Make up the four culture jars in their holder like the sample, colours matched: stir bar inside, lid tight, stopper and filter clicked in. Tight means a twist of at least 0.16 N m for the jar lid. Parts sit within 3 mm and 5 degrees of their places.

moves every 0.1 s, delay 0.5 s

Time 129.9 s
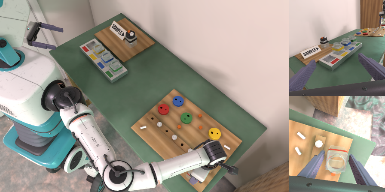C558 R556739306500600500441500419068e484668286 L383721485597521490490500400128e266680443

R500500500500500500495
hold
R500500500500500500495
hold
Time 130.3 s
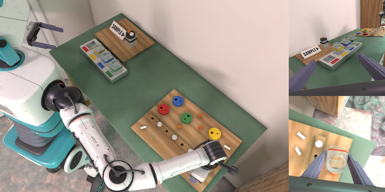C558 R556739306500600500441500419058e484668286 L383721485597521490490500400128e266680443

R500500500500500500495
hold
R500500500500500500504
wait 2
R499493500
R499486501
R499476502
R498470505e499496500
R494472511e498498499
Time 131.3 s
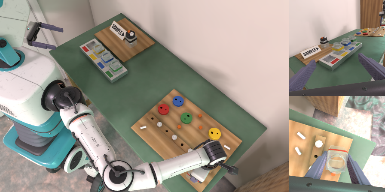C558 R556739306500600500441500419055e484668286 L383721485597521490490500400128e266680443

R489479518500501500500
R481487527500502500500
R475493534500502501500
R472496539500502501500e495502497
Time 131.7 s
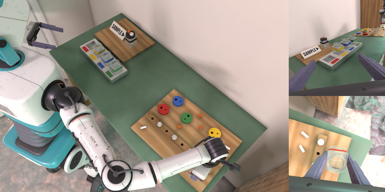C558 R556731306500600500441500419055e483666285 L383721485597521490490500400128e266680443

R471498541501503501500e499504499
R472496543501503501500e503502502
R473494545501503501500e508499505
R472494544501503501500e510501507
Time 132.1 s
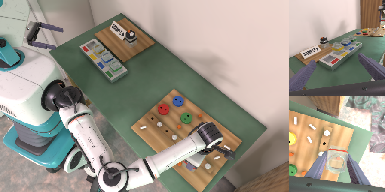C558 R549723316501600499439500421055e482665284 L383721485597521490490500400128e266680443

R471493544501503500500e512500509
R470495544e516500512
R471496545501502501500e520501516
R473497544501503501500
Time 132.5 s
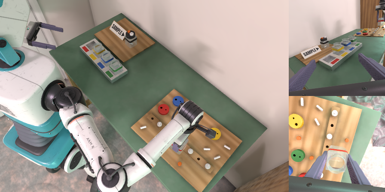C558 R537721333500600499436500423055e481665284 L383721485597521490490500400128e266680443

R473498542500503501500
R472497542500503501500
R471496542501502500500
R472495544501502500500
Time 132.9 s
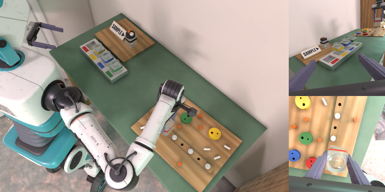C558 R524718353501600499433500426055e486665288 L383721485597521490490500400128e266680443

R473495546501503501500
R474495547501503501500
R474494545501503500500
R473495544500503500500
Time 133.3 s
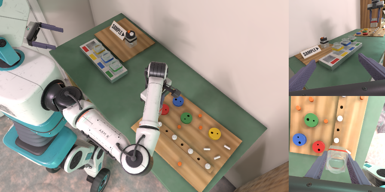C558 R512717371500600499430499429055e497665298 L383721485597521490490500400128e266679444

R472496544500502500500
R471496544501502500500
R470496542501502500500
R471498541e501498553 Le500500501
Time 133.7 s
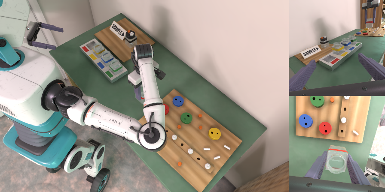C558 R500715391500600500427500432055e509666316 L383721485597521490490500400128e266679443

R472501541501501501500
R470500541
R467499541501501500500e489488549
R468499542e485486549
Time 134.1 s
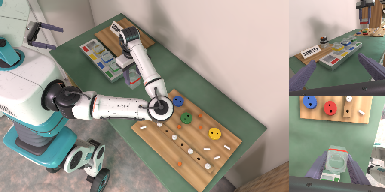C558 R487713410500600499425500434055e516667341 L383721485597521490490500400128e266679443

R470498543e482492547
R469500543
R468500542
R468499542
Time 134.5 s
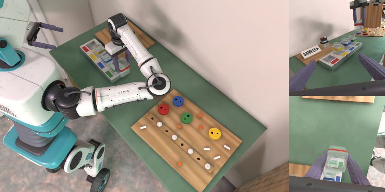C558 R474713428500600499424499436055e514667365 L383721485597521490490500400128e266679444

R469499541
R468501541
R467502542
R469501542
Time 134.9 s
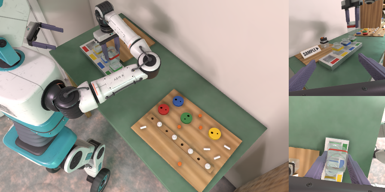C558 R458713449500600499423500436055e503662391 L383721485597521490490500400128e266679444

R471500541
R472501541
R472501541
R474500536
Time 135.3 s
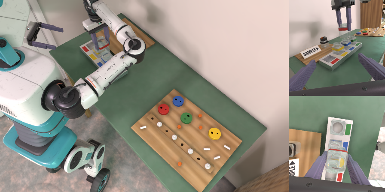C558 R445713464500600499423499436055e492661404 L383721485597521490490500400128e266679444

R479500530
R487506520
R494513511
R499523505
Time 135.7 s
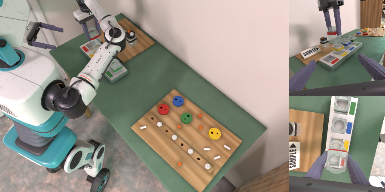C558 R432713482500600499423499436055e473659418 L383721485597521490490500400128e266679444

R501530501
R502529500
R502523500
R501515500
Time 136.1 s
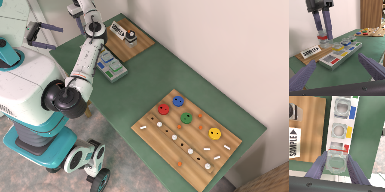C558 R423715493500600500423500436055e453658424 L383721485597521490490500400128e266679444

R500509499
R500506499
R501505500
R500505500
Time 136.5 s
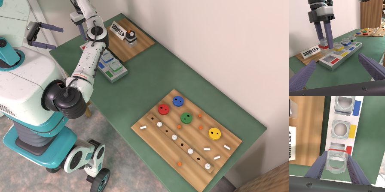C558 R424727493500600500423500436055e454664425 L383721485597521490490500400128e266679444

R499505500
R499503500
hold
R500500500
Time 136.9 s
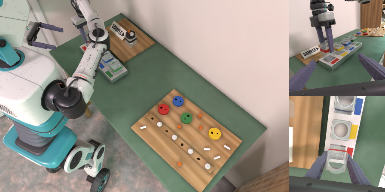C558 R424731493500600500423500436055e455667425 L383721485597521490490500400128e266679444

hold
hold
R500501500
R500503500
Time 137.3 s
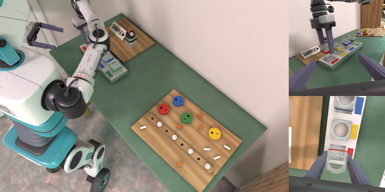C558 R424733493500600500423500436055e455668425 L383721485597521490490500400128e266679444

R500503500
R500502499
R500501499
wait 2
R500502500
R501503500
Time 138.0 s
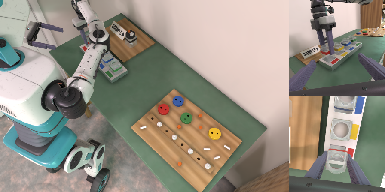C558 R424734493500600500423500436055e455668425 L383721485597521490490500400128e266679444

R501503500
R501503500
hold
hold
hold
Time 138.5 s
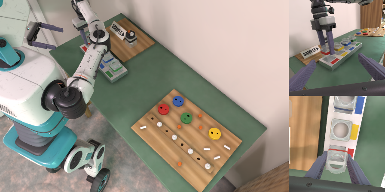C558 R424734493500600500423500436055e455669424 L383721485597521490490500400128e266679444

R500503500
R500505499
R500506500
R500505500
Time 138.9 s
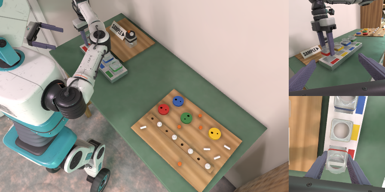C558 R424736493500600500423500436055e455669424 L383721485597521490490500400128e266679444

hold
hold
hold
R500500500500500500519
hold
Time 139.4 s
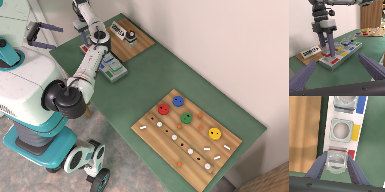C558 R424737493500600500423500436055e456670424 L383721485597521490490500400128e266679444

hold
hold
hold
hold
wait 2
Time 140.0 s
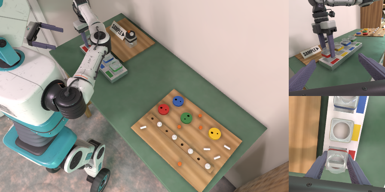C558 R424738493500600500423500436055e456671424 L383721485597521490490500400128e266679444

R499493500
R499484501
R500474501
R501469500500500500503
R504471496500499500500
R507477491499498500496
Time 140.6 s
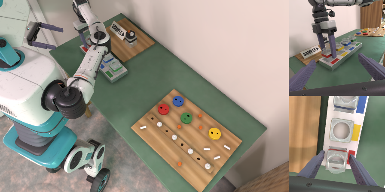C558 R424738493500600500423500436074e456671424 L383721485597521490490500400128e266679444

R513487482499496500495
R518495475500493500500
R524500468500491500495
R528502463499490500495
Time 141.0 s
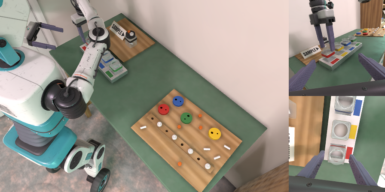C558 R424726493500600501423500436074e455665424 L383721485597521490490500400128e266679444

R530501458499489501500
R531500456499489501495
R531499456499489500500
R531499457498488500495
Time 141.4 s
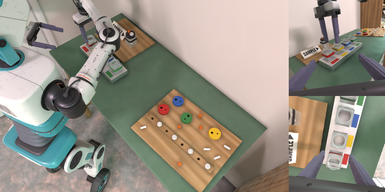C558 R431722484500600501429501430073e467663421 L383721485597521490490500400128e266679444

R531501458498488500500
R531502458499489500495
R530503457499489500500
R529503457499489500495
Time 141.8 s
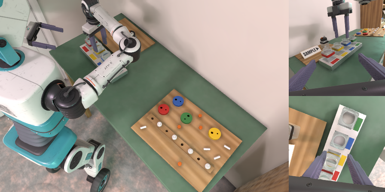C558 R444721466500600501441501419062e488664409 L383721485597521490490500400128e266679444

R527505457498488500500
R526506457498488500497
R525506456499489500500
R524505456499489500497
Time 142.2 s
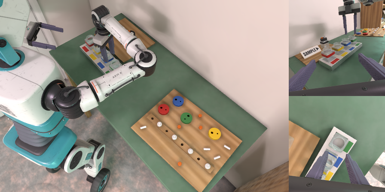C558 R457722448500600501456501410052e503666392 L383721485597521490490500400128e266679444

R522505455499488500500
R521505454499488500500
R521507454499489500500
R520509454499489500496
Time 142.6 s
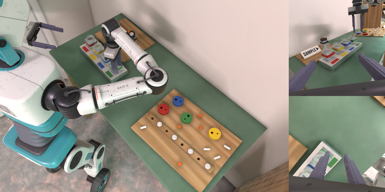C558 R469724430500600501472501404044e512668372 L383721485597521490490500400128e266679444

R520510454499489500500
R520510454499489500500
R520509452499489500500
R520508451499488500495e470496441
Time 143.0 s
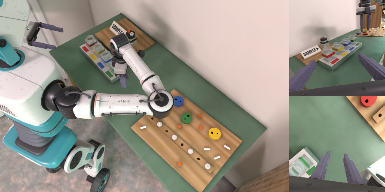C558 R479726410500600501489501401041e516669348 L383721485597521490490500400128e266679444

R521507451500488499500
R521508453500489499500
R519511459499491500500
R515514469499492500500
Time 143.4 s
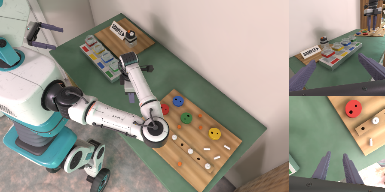C558 R488730390500600500506500400037e511667321 L383721485597521490490500400128e266679444

R510519480499495500500
R505522488499497500503e493499494
R502518495e499501499
R501513499e502501501
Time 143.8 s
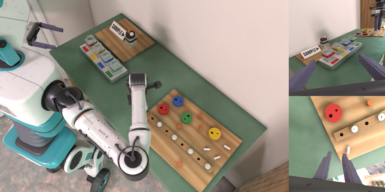C558 R497734369500600501523501403032e495665295 L383721485597521490490500400128e266679444

R500510501500500499496
R499508501
R499506500
R500505499500500500506
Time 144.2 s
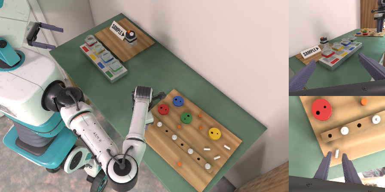C558 R501743361499600500530500405035e487663288 L383721485597521490490500400128e266679444

R501503500
hold
R500500500
hold
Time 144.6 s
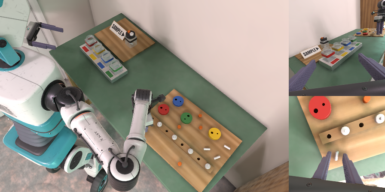C558 R501746361500600500530500405035e488663289 L383721485597521490490500400128e266679444

hold
hold
R499501501
R499501501500500500496
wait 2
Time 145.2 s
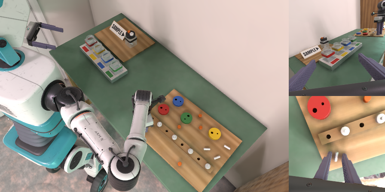C558 R501747361500600500530500405031e488663289 L383721485597521490490500400128e266679444

R500500500500500500496
hold
R500500500500500500496
hold
R500500500500500500496
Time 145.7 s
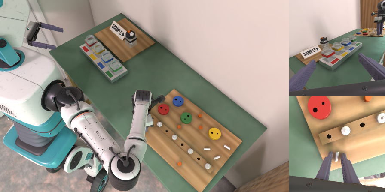C558 R501748361500600500530500405027e488663289 L383721485597521490490500400128e266679444

hold
R500500500500500500496
hold
R500500500500500500497
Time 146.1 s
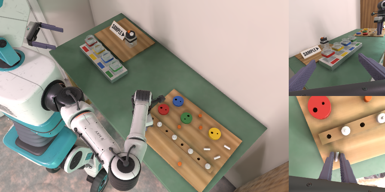C558 R501748361500600500530500405018e488663289 L383721485597521490490500400128e266679444

hold
hold
hold
hold
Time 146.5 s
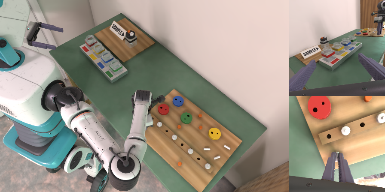C558 R501748361500600500530500405010e488663289 L383721485597521490490500400128e266679444

R500492501
R500484502
R499478505
R497476508500501500500
R492480516500502500500
R488486526
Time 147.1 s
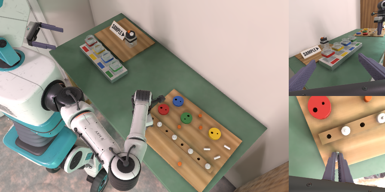C558 R501747361500600500530500405008e488663289 L383721485597521490490500400128e266679444

R484488536500502500500
R481487542500503500500
R479487543500503501500
R479488542500503501500
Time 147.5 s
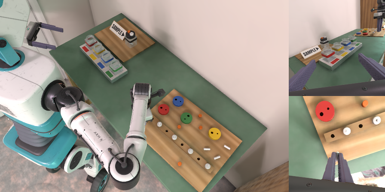C558 R500738364500600500529500404008e488663289 L383721485597521490490500400128e266679444

R480489543500503500500
R481489544500502500500
R482489545501502500500
R481491545501503500500e511500559
